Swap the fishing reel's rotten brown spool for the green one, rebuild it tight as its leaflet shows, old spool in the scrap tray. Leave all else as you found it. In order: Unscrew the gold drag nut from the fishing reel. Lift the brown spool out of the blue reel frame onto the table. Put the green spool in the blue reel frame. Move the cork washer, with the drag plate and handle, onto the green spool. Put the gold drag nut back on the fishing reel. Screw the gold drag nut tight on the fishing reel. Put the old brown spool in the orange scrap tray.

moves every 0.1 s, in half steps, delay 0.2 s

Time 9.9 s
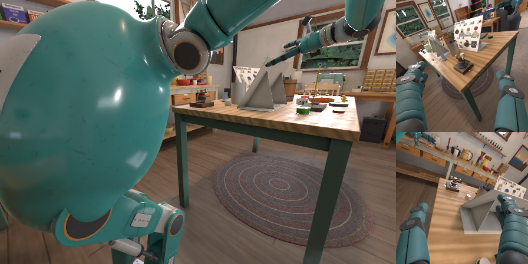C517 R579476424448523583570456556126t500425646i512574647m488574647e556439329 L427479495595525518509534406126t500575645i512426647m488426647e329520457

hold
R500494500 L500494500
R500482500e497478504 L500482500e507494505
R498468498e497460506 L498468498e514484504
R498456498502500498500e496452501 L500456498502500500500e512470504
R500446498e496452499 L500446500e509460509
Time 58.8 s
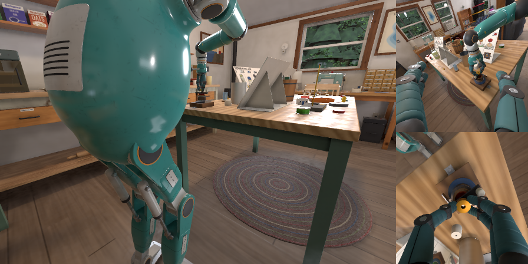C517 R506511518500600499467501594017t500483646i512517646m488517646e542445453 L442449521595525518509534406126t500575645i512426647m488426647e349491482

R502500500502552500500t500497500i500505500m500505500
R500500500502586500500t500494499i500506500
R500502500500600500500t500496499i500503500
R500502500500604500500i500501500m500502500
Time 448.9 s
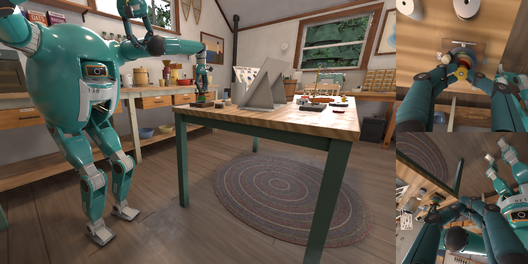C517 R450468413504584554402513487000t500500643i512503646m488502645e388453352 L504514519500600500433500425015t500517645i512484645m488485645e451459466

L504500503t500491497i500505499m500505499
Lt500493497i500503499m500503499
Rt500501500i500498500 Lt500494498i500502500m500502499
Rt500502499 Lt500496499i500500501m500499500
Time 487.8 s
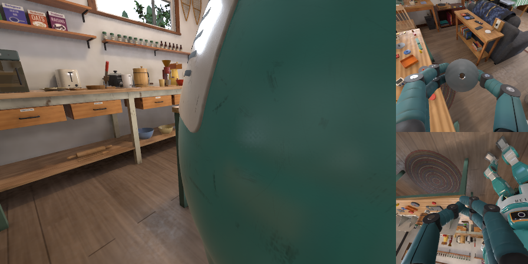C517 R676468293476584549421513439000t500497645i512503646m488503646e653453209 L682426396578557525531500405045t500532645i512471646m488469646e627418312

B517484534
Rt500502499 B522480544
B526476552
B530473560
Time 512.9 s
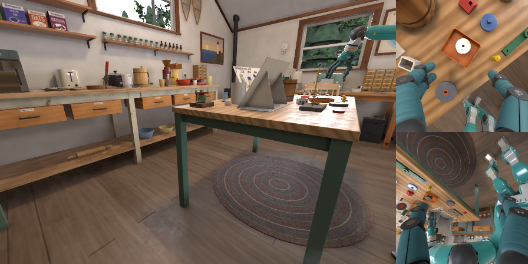C517 R838468493446584495528513405126t500424646i512574646m488574646e908453441 L723497528497595531599500512099t500559646i512443647m488443647e793445478

done
